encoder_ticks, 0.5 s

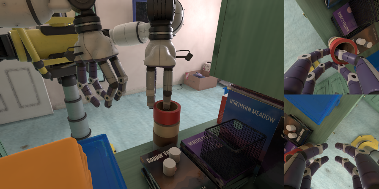R joints 109 22 -94 93 -78 86 48, 708 -59 223, 12 6 -99, -91 -40 -14, 26, tips 30 -26 235, 29 26 235, -29 25 234, -29 -25 234. L joints 99 20 -86 75 -85 91 7, 828 103 189, 9 -9 -99, 66 -74 13, 5, tips 29 17 233, 29 -14 233, -29 -9 234, -29 10 234. Torso joints 531. Camera 1203 -301 482, -69 59 -42, 65 76 -2
3292,2298,975,3111,1164,3031,2590,26,30,-26,235,29,26,235,-29,25,234,-29,-25,234,3173,2279,1067,2902,1082,3087,2129,5,29,17,233,29,-14,233,-29,-9,234,-29,10,234,531

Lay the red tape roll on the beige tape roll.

3292,2298,975,3111,1164,3031,2590,26,30,-26,235,29,26,235,-29,24,234,-29,-25,234,3166,2281,1064,2908,1076,3079,2131,0,29,0,226,29,11,221,-29,19,220,-29,-18,220,531
